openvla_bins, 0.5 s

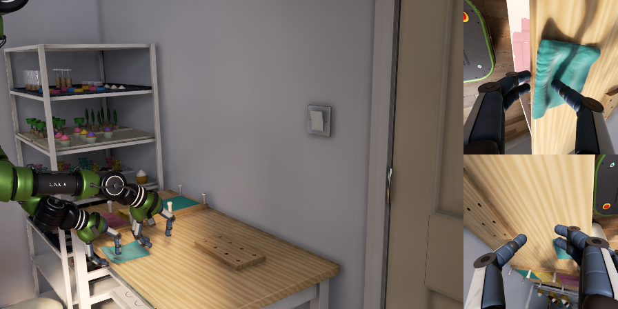R -212 234 1307, 17 81 55, -89 37 -26, 44, tips 0 -31 146, 12 30 147, -12 30 147. L -376 313 1419, 37 83 42, 74 -54 39, 32, tips 0 26 146, 12 -24 147, -12 -24 147. Base. Camera 1383, -3 -98 -21

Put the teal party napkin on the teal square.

128 128 128 128 128 128 91 128 128 128 128 128 128 128 128 128 126 128 125 134 130 117 22 128 121 126 128 133 126 128 133 126 128 128 128
